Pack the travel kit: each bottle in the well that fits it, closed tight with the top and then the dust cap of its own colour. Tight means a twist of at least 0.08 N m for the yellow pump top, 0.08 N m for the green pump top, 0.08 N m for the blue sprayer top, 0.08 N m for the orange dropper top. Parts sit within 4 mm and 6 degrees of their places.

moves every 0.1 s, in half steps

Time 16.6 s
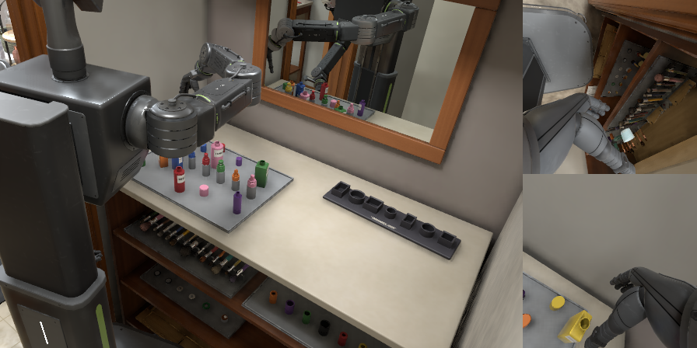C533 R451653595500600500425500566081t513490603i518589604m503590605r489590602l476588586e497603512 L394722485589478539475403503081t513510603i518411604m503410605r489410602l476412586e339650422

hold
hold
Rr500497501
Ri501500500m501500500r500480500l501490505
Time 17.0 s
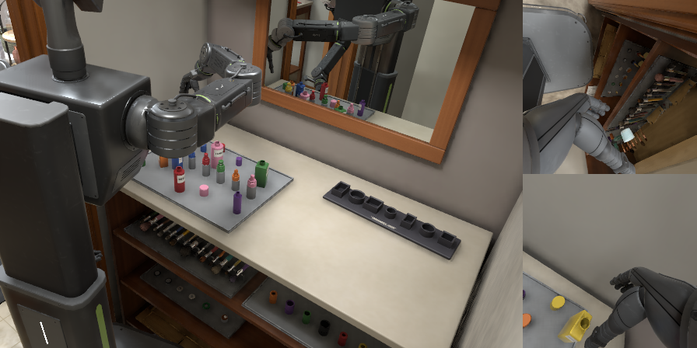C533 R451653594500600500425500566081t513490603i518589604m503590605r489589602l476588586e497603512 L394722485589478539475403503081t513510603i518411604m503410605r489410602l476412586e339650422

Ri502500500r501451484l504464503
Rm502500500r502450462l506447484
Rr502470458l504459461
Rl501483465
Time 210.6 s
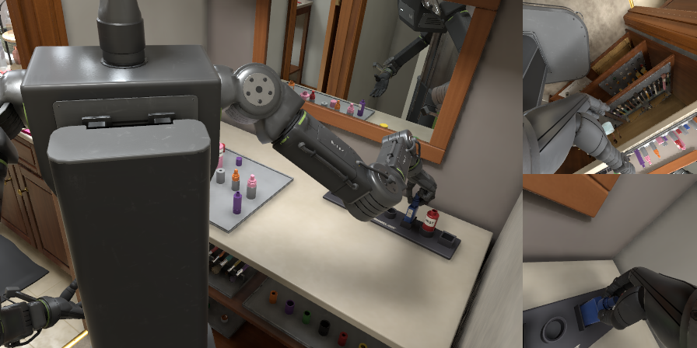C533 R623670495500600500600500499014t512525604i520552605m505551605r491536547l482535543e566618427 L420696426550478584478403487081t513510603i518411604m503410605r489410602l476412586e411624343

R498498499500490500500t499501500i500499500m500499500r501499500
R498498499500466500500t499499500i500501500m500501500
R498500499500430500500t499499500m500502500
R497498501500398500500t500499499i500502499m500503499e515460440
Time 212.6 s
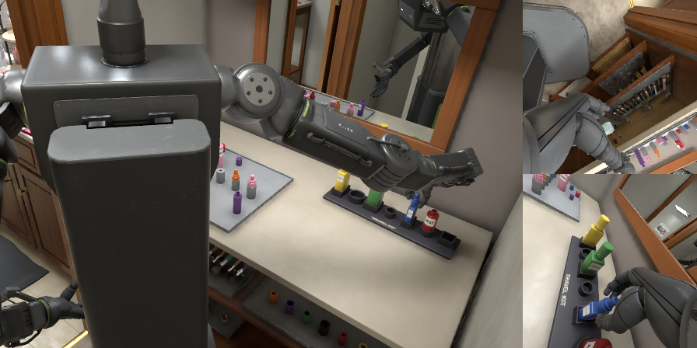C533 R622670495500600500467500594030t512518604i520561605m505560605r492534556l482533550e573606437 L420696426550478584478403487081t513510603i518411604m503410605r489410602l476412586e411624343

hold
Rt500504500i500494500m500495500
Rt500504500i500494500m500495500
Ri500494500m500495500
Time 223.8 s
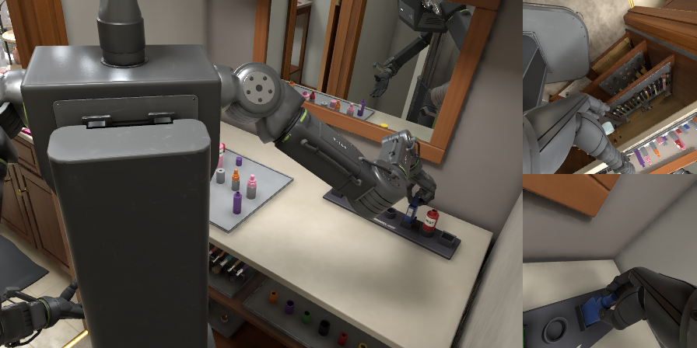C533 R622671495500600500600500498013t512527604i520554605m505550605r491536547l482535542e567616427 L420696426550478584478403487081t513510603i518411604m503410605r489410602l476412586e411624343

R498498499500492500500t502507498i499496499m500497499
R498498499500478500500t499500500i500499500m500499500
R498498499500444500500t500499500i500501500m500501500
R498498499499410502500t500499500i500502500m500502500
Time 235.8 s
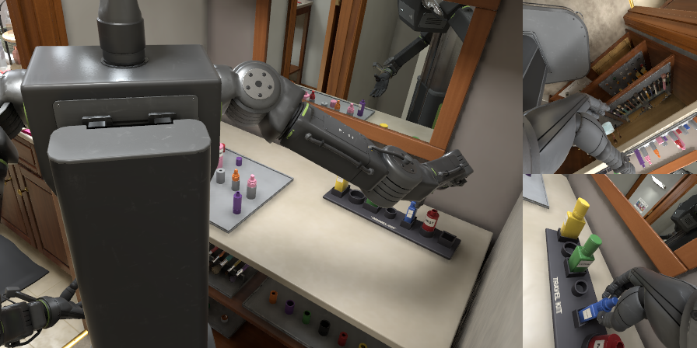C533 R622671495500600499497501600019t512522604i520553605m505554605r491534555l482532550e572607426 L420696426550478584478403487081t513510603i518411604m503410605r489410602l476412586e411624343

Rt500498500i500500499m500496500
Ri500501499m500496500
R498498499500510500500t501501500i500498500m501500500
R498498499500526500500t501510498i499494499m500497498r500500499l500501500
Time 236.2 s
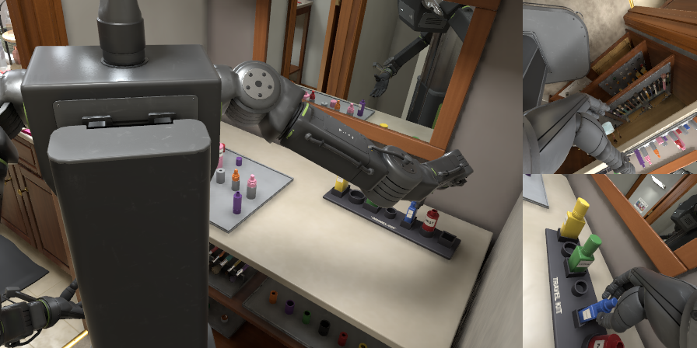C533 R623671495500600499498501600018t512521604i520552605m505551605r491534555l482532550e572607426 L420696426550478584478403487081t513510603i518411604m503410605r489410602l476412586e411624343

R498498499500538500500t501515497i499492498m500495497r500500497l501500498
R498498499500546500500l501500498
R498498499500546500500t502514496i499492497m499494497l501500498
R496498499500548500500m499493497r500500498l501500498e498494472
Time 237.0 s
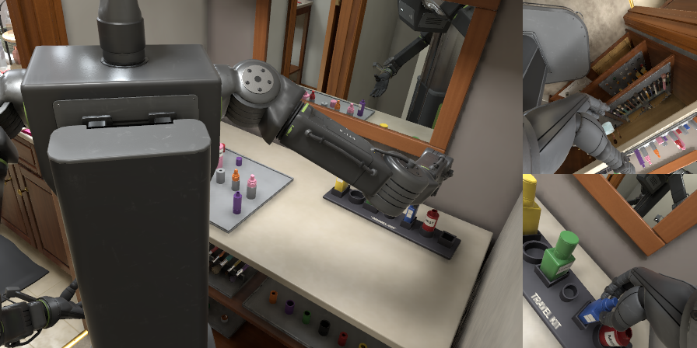C533 R622671495499600499546501589014t509524604i521550605m505551604r492534550l482533545e572605417 L420696426550478584478403487081t513510603i518411604m503410605r489410602l476412586e411624343

R496498501500548500500
R496498501501548498500
R497498501501548498500r500501498l500501499
R497498501501548498500t507514496i498492497
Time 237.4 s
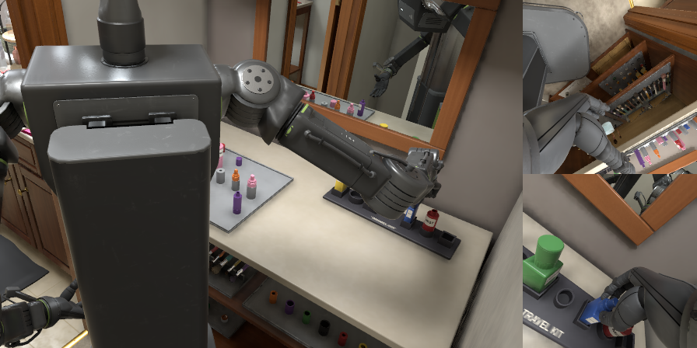C533 R622671495500600499568501573014t510524604i521549605m505551605r492534548l482534544e571607416 L420696426550478584478403487081t513510603i518411604m503410605r489410602l476412586e411624343

R497498501500548500500t508516496i497491497m500492497r500501499
R497498501500548500500t508518494i497491496m500491496r500501499l500501499
R499498502500542500500t508519493i498491496m499490495
R499498502500532500500t509519493r500501499e494512511
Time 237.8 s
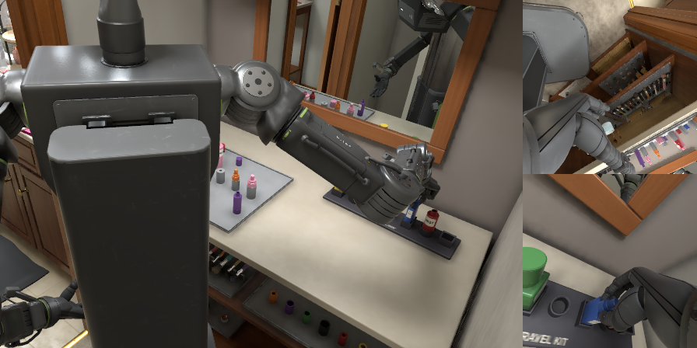C533 R622671495499600500585501553013t510524604i520549605m505551605r492535547l482535542e569611417 L420696426550478584478403487081t513510603i518411604m503410605r489410602l476412586e411624343

R497498501500522500500i498491497
R497498501500518500500m500490496
R498498499500496500500
hold
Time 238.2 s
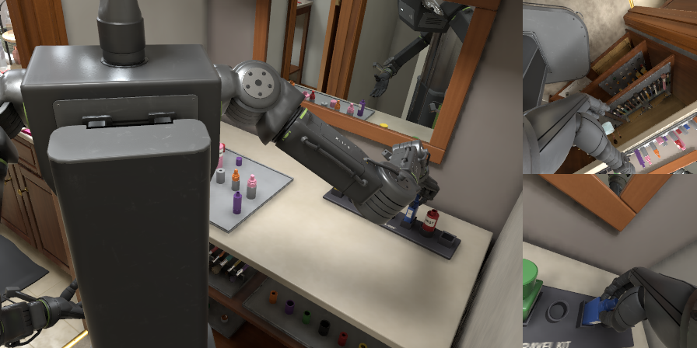C533 R622671495499600500590501544013t510524604i520549605m504551605r492536547l482535542e568612418 L420696426550478584478403487081t513510603i518411604m503410605r489410602l476412586e411624343

hold
hold
hold
R497498501500494500500t505511497i499494498m500494498
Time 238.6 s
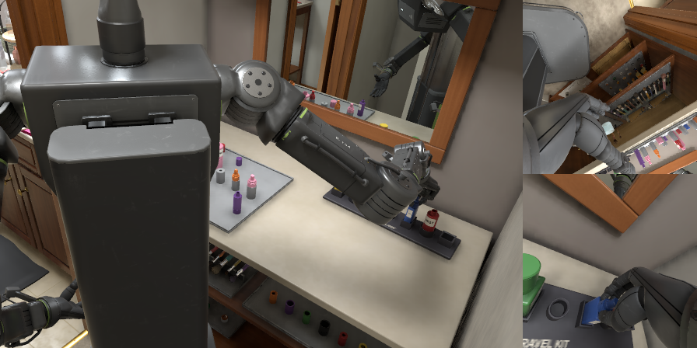C533 R622671495499600500587501549013t511524604i520549605m505551605r492536547l482535542e569611418 L420696426550478584478403487081t513510603i518411604m503410605r489410602l476412586e411624343

R497496501500484500500t500501500i500499500m500499500
R498496499500456500500t500499500i500501500m500501500e506486487
R498494499500430500500t500499500i500502500m500502500e504488487
R498494499500410500500t501499500i500502500m500502500e501494492
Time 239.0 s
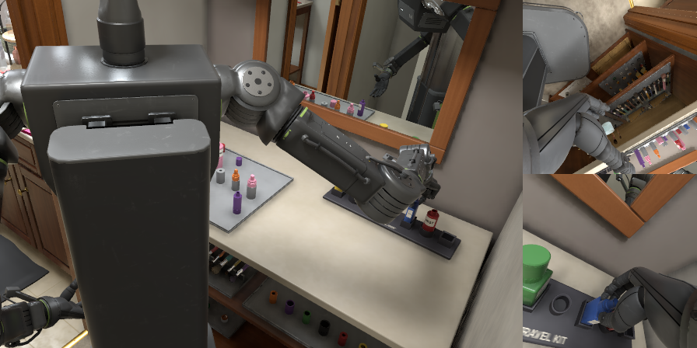C533 R622671495499600499576501565017t510522604i521551605m505553605r492536547l482535542e569610416 L420696426550478584478403487081t513510603i518411604m503410605r489410602l476412586e411624343

R498492499500402500500t500498500i500503500m500503500
R500492500503400499500t501492500i500511500m500508500r500499501l500500502
R497486501503404499500t501489500i499514500m500511500r500498505l500499503
R491468501504428499500t502493500m500509500r500499504l501498505
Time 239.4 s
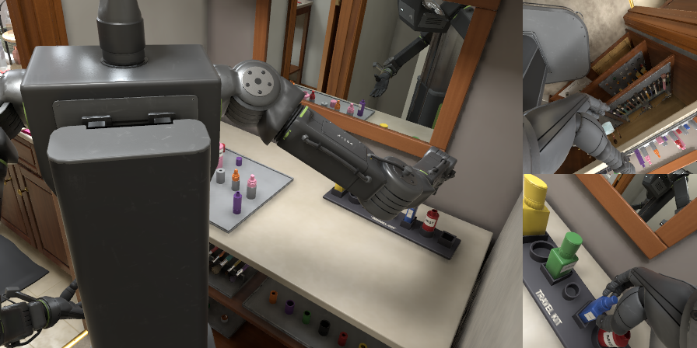C533 R622670495500600498531502595033t511515604i521561606m505561605r492535548l481535544e570608418 L420696426550478584478403487081t513510603i518411604m503410605r489410602l476412586e411624343

R477448501502456501500r500499506l500499503
R449432501500470500500l501498503e493500470
R419428504500468500500r500500504l501499502e484516464
R395442521500462500500r500500502l501499502e478530476
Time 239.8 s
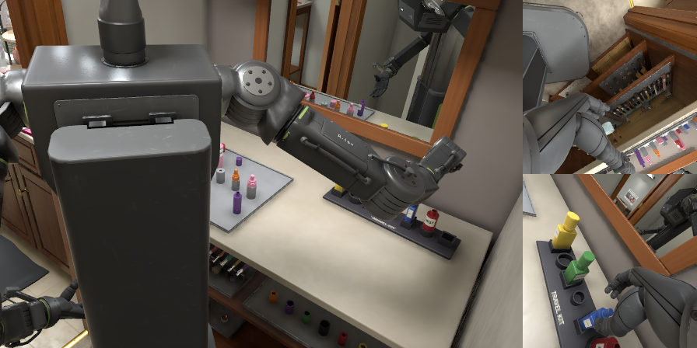C533 R616661495500600500507500600041t512512604i520566606m505566605r492534554l482532548e570608415 L420696426550478584478403487081t513510603i518411604m503410605r489410602l476412586e411624343

R378460541500458500500l500500501
R369478551500456500500l500500501
R363490549500454500500
R358498543499452502500
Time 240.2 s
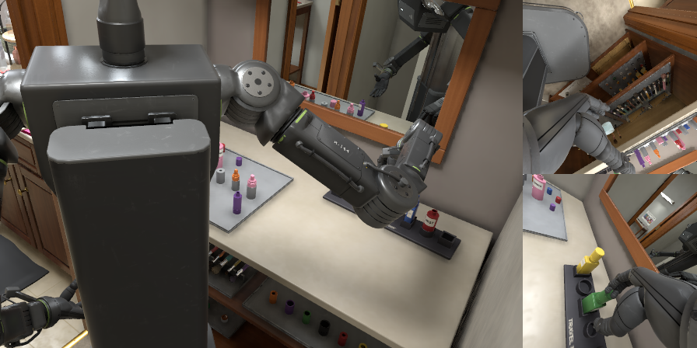C533 R596656502501600500483500599041t512512604i520566606m505566605r492534555l482532550e568611414 L420696426550478584478403487081t513510603i518411604m503410605r489410602l476412586e411624343

R353504539499454502500
R350508536499458502500
R349508534501466503500
R348508536501478503500
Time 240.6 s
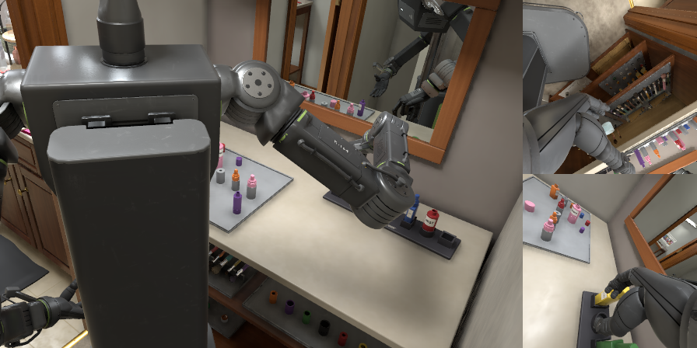C533 R573657508501600500460501592041t513512604i520566606m505566605r492534555l482532550e567613416 L420696426550478584478403487081t513510603i518411604m503410605r489410602l476412586e411624343

R346506537
R345504539
R347502540
R349504540e505504556
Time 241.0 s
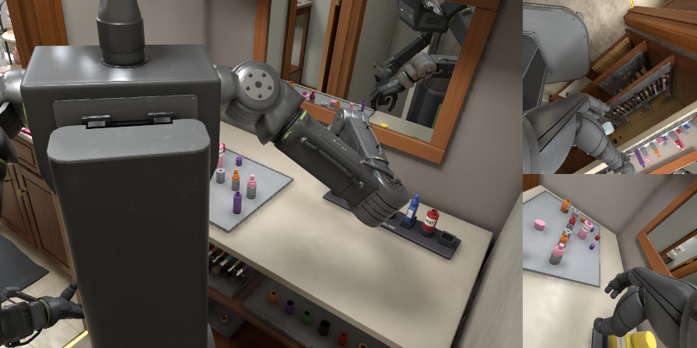C533 R552658513501600500456500590041t513512604i520566606m505566605r492534555l482532550e567616421 L420696426550478584478403487081t513510603i518411604m503410605r489410602l476412586e411624343

R351506541e504504568
R353506539e497512577
R356504538e482528582
R357506541502500501500e466542588
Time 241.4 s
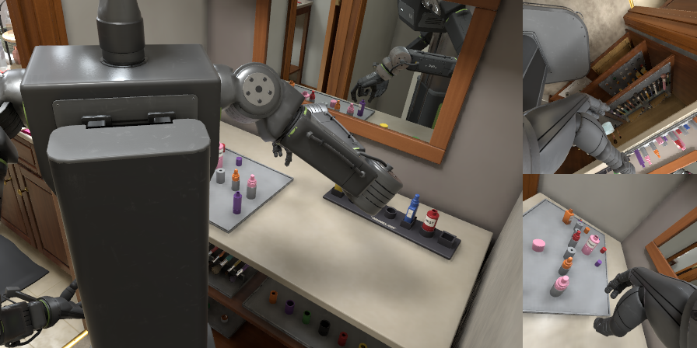C533 R528659520501600499456501590041t513512604i520566606m505566605r492534555l482532550e566617433 L420696426550478584478403487081t513510603i518411604m503410605r489410602l476412586e411624343

R356510545e448552592
R355512548e431560593
R355512548e415564590
R355508548
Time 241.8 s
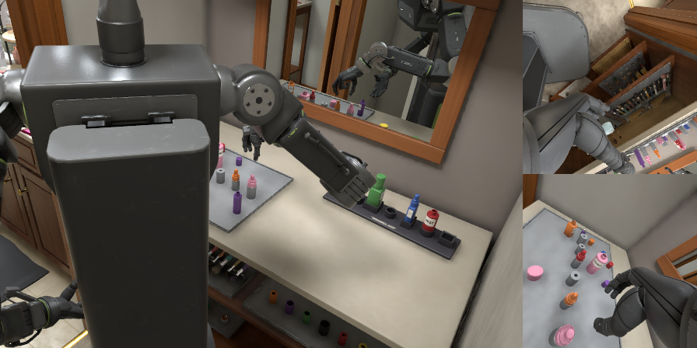C533 R506661527501600499456501590041t513512604i520566606m505566605r492534555l482532550e557626448 L420696426550478584478403487081t513510603i518411604m503410605r489410602l476412586e411624343

R355506548
R353506546
R352508543
R353510541
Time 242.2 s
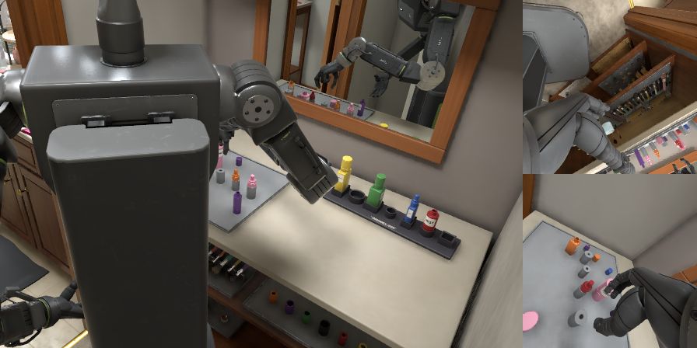C533 R483663535501600499456501590041t513512604i520566606m505566605r492534555l482532550e539635461 L420696426550478584478403488081t513510603i518411604m503410605r489410602l476412586e411624343

R354510544
R356512545
R357514547
R359518548
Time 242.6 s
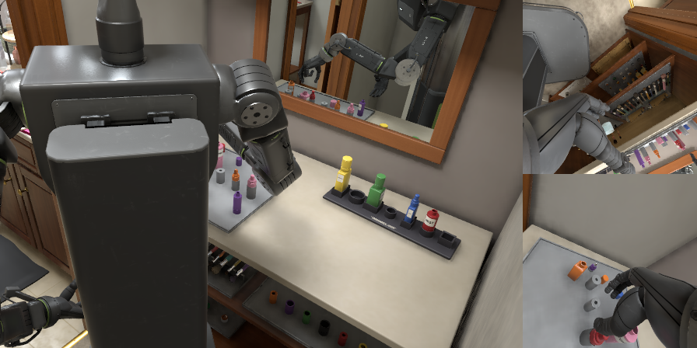C533 R457666543501600499456501590041t513512604i520566606m505566605r492534555l482532550e519638471 L420696426550478584478403488081t513510603i518411604m503410605r489410602l476412586e411624343

R364524545
R382532534e407478542
R407536521e440474538
R443528509e471480526
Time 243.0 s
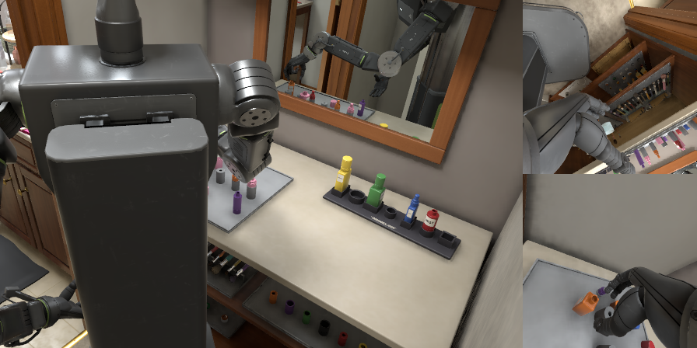C533 R437671549501600499455501590041t513512604i520566606m505566605r492534555l482532550e503635478 L420697426550478584478403488081t513510603i518411604m503410605r489410602l476412586e411624343

R473516504
hold
hold
hold
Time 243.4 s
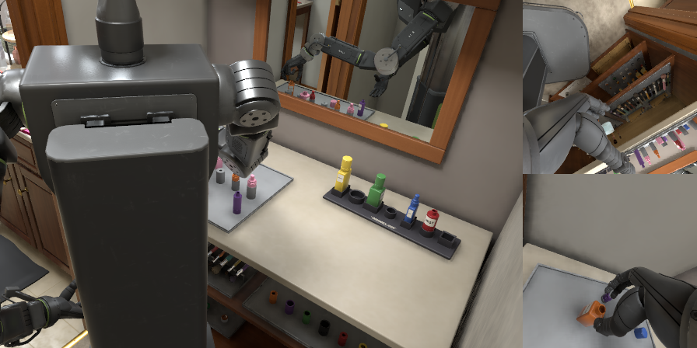C533 R434673550501600500456500590041t513512604i520566606m505566605r492534555l482532550e501634480 L420696426550478584478403487081t513510603i518411604m503410605r489410602l476412586e411624343

hold
hold
hold
R503498497
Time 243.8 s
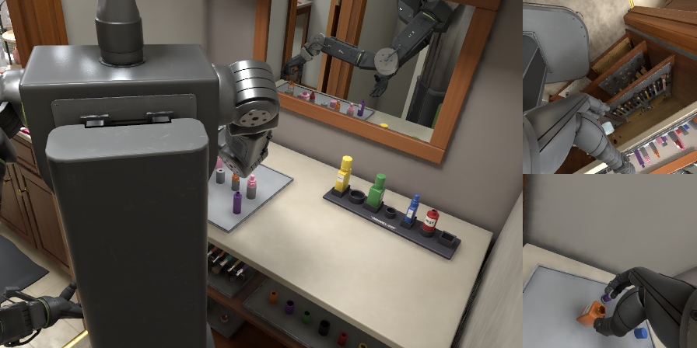C533 R434673550500600500456500590041t513512604i520566606m505566605r492534555l482532550e501634480 L420696426550478584478403488081t513510603i518411604m503410605r489410602l476412586e411624343

hold
hold
hold
hold
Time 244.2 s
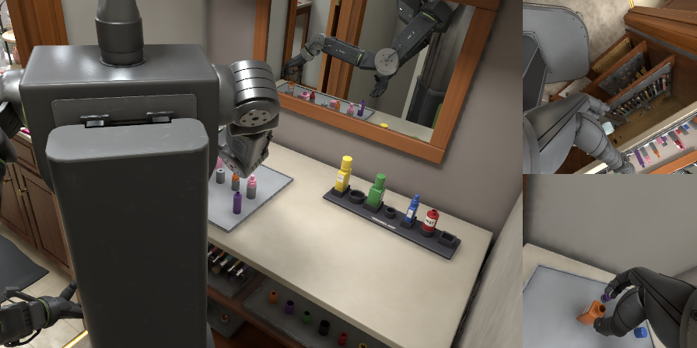C533 R434673550500600500456500590041t513512604i520566606m505566605r492534555l482532550e501634480 L420696426550478584478403487081t513510603i518411604m503410605r489410602l476412586e411624343

R503518499
R503536499
R503548497
R504546495
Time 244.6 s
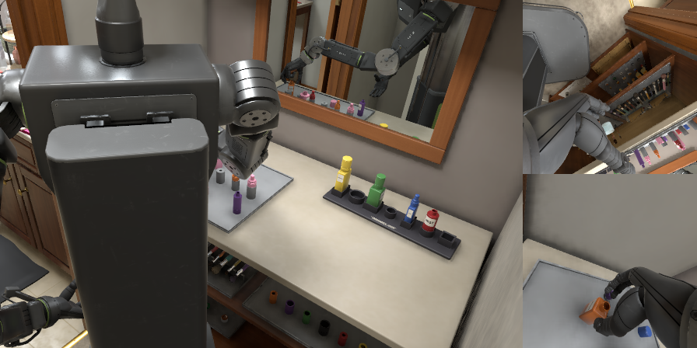C533 R434677550500600500456500590041t513512604i520566606m505566605r492534555l482532550e501635479 L420696426550478584478403488081t513510603i518411604m503410605r489410602l476412586e411624343

R503530497
hold
R501504498
R501500498
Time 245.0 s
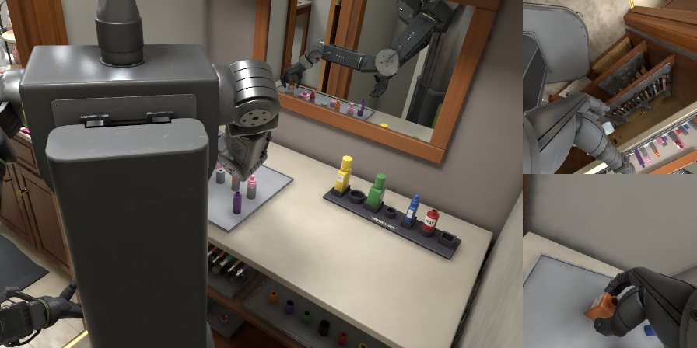C533 R435681549500600500456500590041t513512604i520566606m505566605r492534555l482532550e501635478 L420696426550478584478403488081t513510603i518411604m503410605r489410602l476412586e411624343

hold
hold
Rt500505501i500495500m501495500
hold
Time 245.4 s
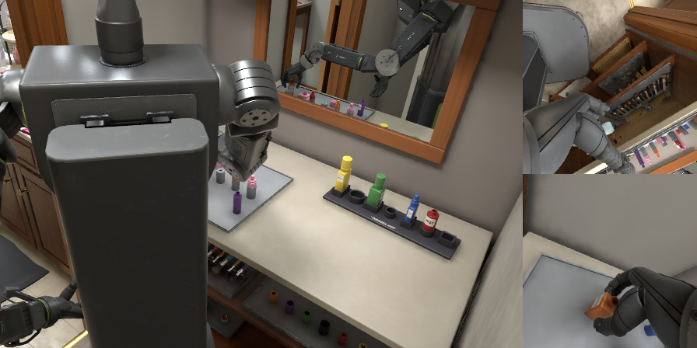C533 R434682549500600500456500590039t513513604i520565606m505565605r492534555l482532550e501635478 L420696426550478584478403487081t513510603i518411604m503410605r489410602l476412586e411624343

Rt500505500i500494500m500495500
Rt500505500i500494500m500495500
Rt500505500i500494500m500495500
Rt500504500i500494500m500495500
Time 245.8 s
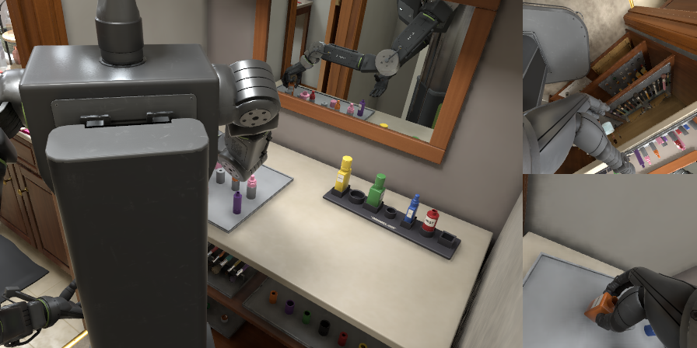C533 R434682549500600500456500590027t513519605i520558606m505559605r492534555l482532550e501635478 L420696426550478584478403487081t513510603i518411604m503410605r489410602l476412586e411624343

Rt500500499m500494500
Rt500506499i500497499m500498499
Rt501512497i499496498m500497498r500500498l500501499
Rt502517496i499495498m500496498l501500498
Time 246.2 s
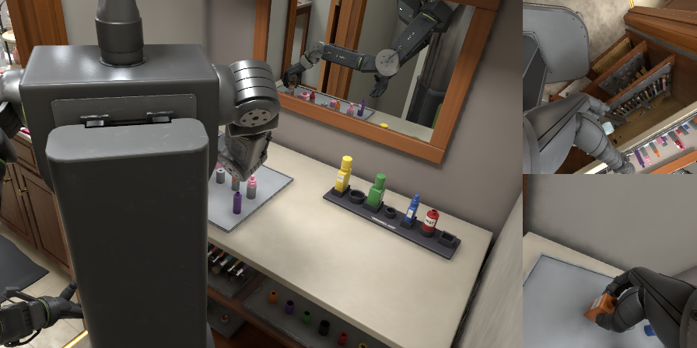C533 R434682549500600500456500590024t512520605i520556605m506556605r492534555l482533549e501635478 L420696426550478584478403487081t513510603i518411604m503410605r489410602l476412586e411624343

R503484499i499494498m499495498r500500497l501500498
R503456499i499493498m499494497l501500498
R512424495r500500498l500500498
R530400486t501514497m500494498r500500498l500500498
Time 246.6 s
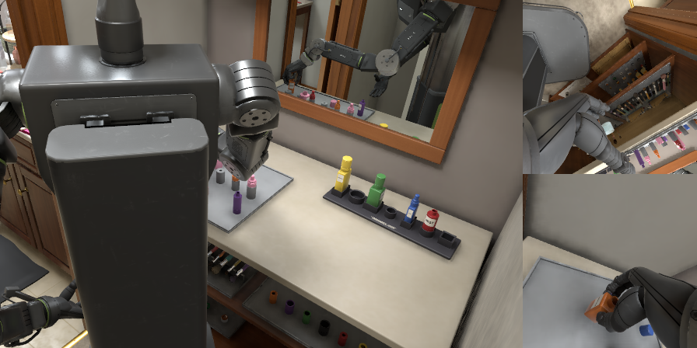C533 R435676549500600500456500590023t513521604i520556605m505556605r492534552l483533547e502635479 L420696426550478584478403488081t513510603i518411604m503410605r489410602l476412586e411624343

R554392475
R581398469r500500498l500500498e584492501
R604418464e616478503
R620444458r500500498l500501498e637468497
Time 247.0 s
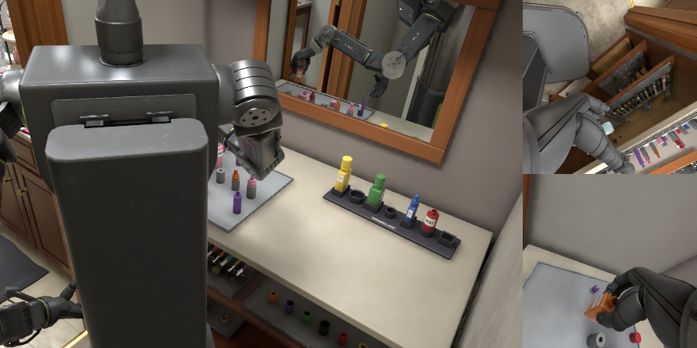C533 R446660545500600501456499590022t513521605i520556605m505556605r492533550l482533545e514634479 L420696426550478584478403487081t513510603i518411604m503410605r489410602l476412586e411624343

R632464456e645466481
R639480452
R641486452r499501499l500501499
R641494452
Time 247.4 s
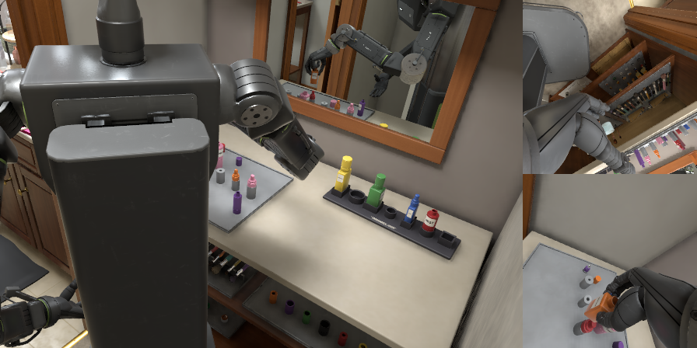C533 R467655538500600501456499590023t513521605i520556605m505556605r492534548l482534543e537629474 L420696426550478584478403487081t513510603i518411604m503410605r489410602l476412586e411624343

R643498453
R644498455
R644494455498500499500r500501499l500501500
R644494455
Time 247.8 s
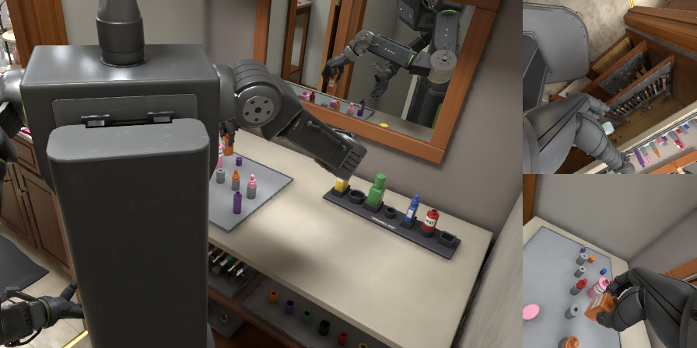C533 R491655531500600501456499590022t513521605i520556605m505556605r491534548l482535543e559618462 L420696426550478583478403487081t513510603i518411604m503410605r489410602l476412586e411624343

R640494454e609364428
R632496456e583390417
R629496457e555434400
R631496458e531476384
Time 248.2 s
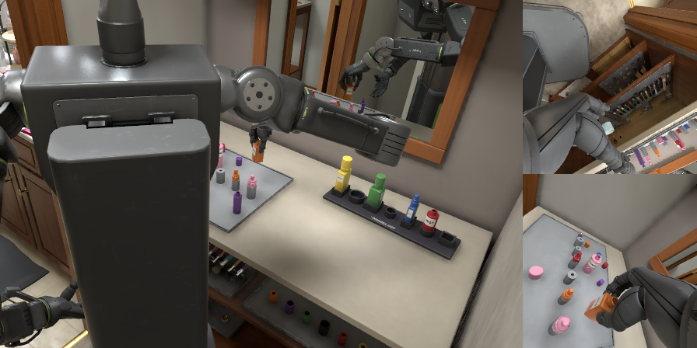C533 R513654524499600500456499590023t513521605i520556605m505556605r491535547l482535543e574600448 L420696426550478583478403487081t513510603i518411604m503410605r489410602l476412586e411624343

R639494458499508497500e513506374
R643494453499520497500e490538365
R643494451499530497500e473556368
R642496449499536497500e457566377
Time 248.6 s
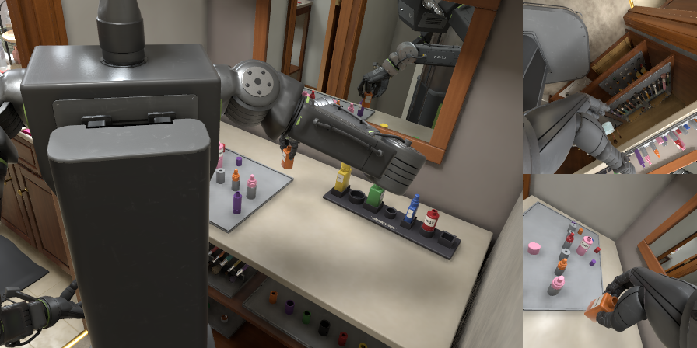C533 R535653517499600501463499593023t513521605i520556605m505556605r491535547l482535543e573604427 L420696426550478584478403487081t513510603i518411604m503410605r489410602l476412586e411624343

R643494447499538497500e455554396
R647494448499540497500e452550413
R649494448499540497500e461534431
R648496450499540497500e468524448
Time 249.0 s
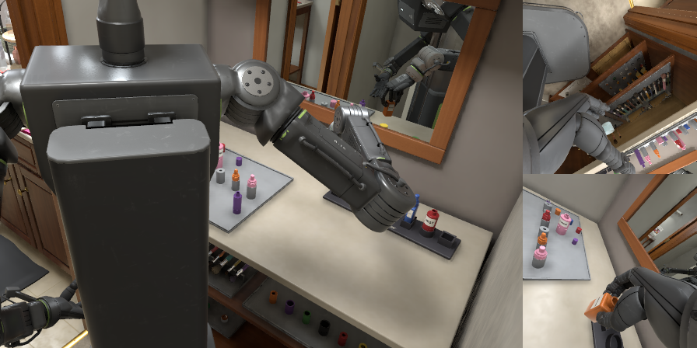C533 R558652508499600501483499599023t513521605i520556605m505556605r491535547l482535543e566613412 L420696426550478584478403487081t513510603i518411604m503410605r489410602l476412586e411624343

R645496452499540497500e470526463
R643498451499540497500e473524473
R640496450499540497500
R636496449498540499500
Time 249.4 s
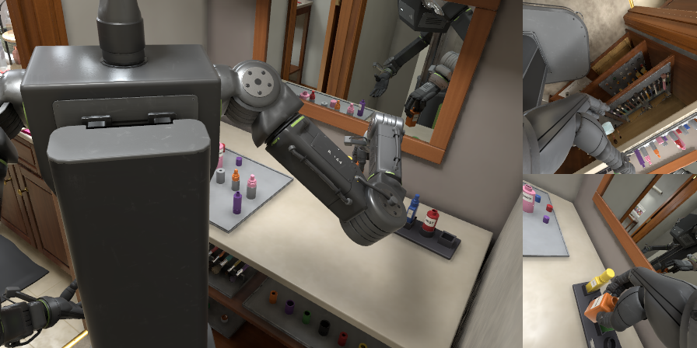C533 R579651501500600501502499600023t513521605i520556605m505556605r491535547l482535543e562616406 L420696426550478584478403487081t513510603i518411604m503410605r489410602l476412586e411624343

R635496451498540499500t500514496r500501500
R636498455499540497500
R639498458499540497500
R639498458499540497500
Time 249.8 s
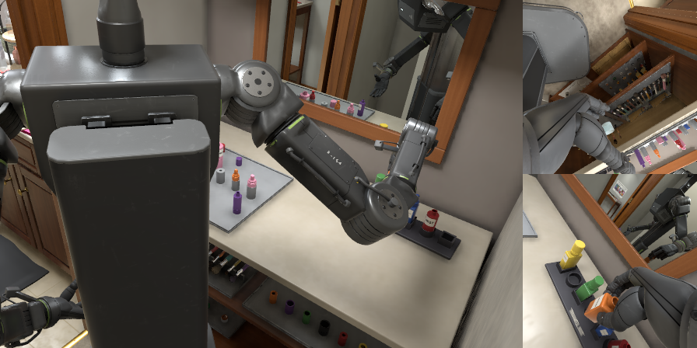C533 R601651494499600500524500597022t512521604i520556605m505556605r492536547l482535543e563615406 L420696426550478583478403487081t513510603i518411604m503410605r489410602l476412586e411624343

R640498456501540498500
R636500455501540498500
R632512454499540497500
R628528454499540497500
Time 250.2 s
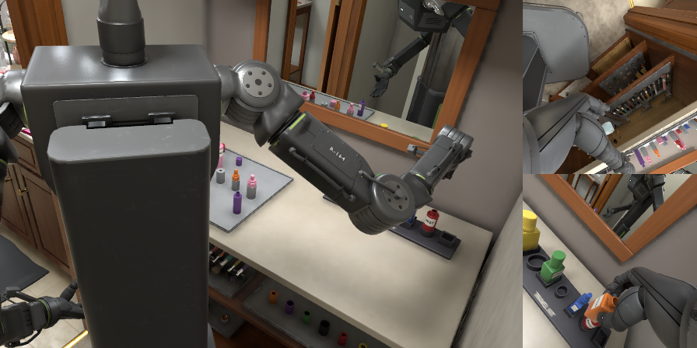C533 R626651486499600500546500589022t512521604i520556605m505557605r492536547l482535543e566612411 L420696426550478583478403487081t513510603i518411604m503410605r489410602l476412586e411624343

R614556458499534497500
R595586465
R567602475499512497500
R538602485
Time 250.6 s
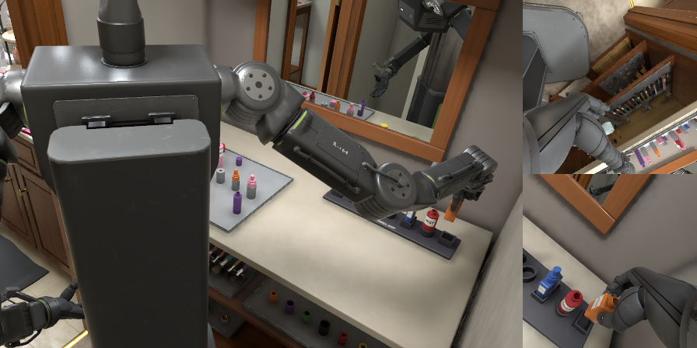C533 R643663480499600500558500581022t512521604i520556605m505557605r492536547l482535543e569612421 L420696426550478584478403487081t513510603i518411604m503410605r489410602l476412586e411624343

R517580493
R505548497
hold
R498506499
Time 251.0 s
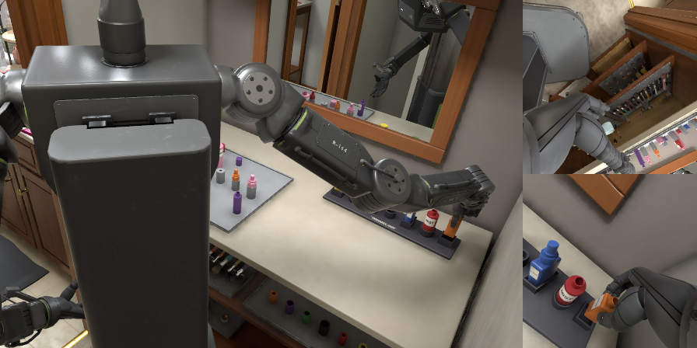C533 R645673479499600500559500580022t512521604i520556605m505557605r492536547l482535543e569614427 L420696426550478584478403487081t513510603i518411604m503410605r489410602l476412586e411624343

Rt502514497
hold
hold
hold
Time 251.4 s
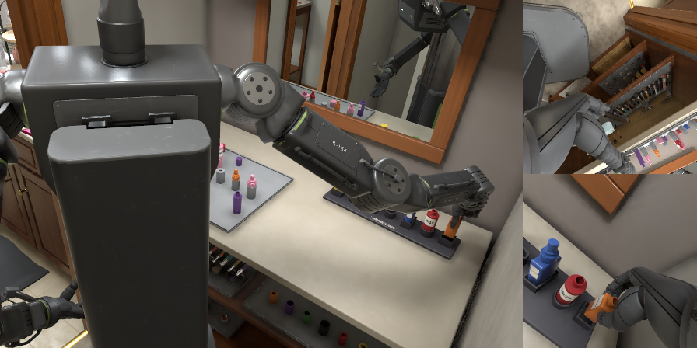C533 R645673479500600500559500580022t512521605i520556605m505557605r492536547l482535543e568614427 L420696426550478584478403487081t513510603i518411604m503410605r489410602l476412586e411624343

hold
R495498503
hold
hold
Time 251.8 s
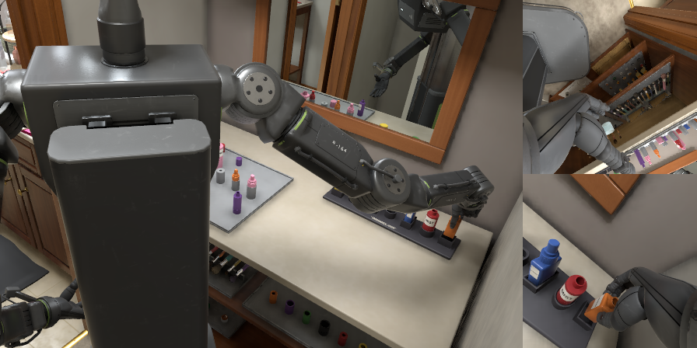C533 R645673479500600500559500580022t512521605i520556605m505557605r492536547l482535543e568614427 L420696426550478584478403487081t513510603i518411604m503410605r489410602l476412586e411624343

hold
hold
R496498499500502500500
R496500499499506497500
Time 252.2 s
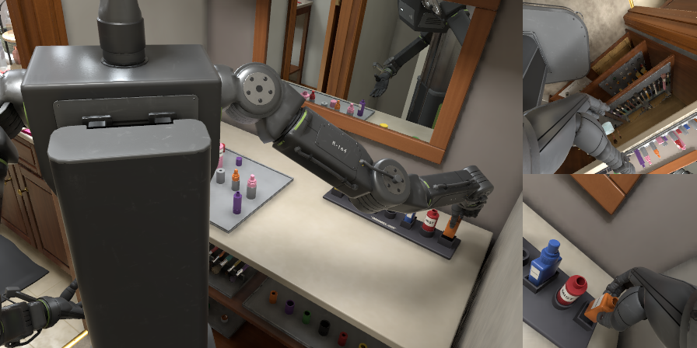C533 R645674479500600500559500580022t512521605i520556605m505557605r492536547l482535543e568614427 L420696426550478584478403487081t513510603i518411604m503410605r489410602l476412586e411624343

R496502499499508497500
R496506499
R498510499
R498512499
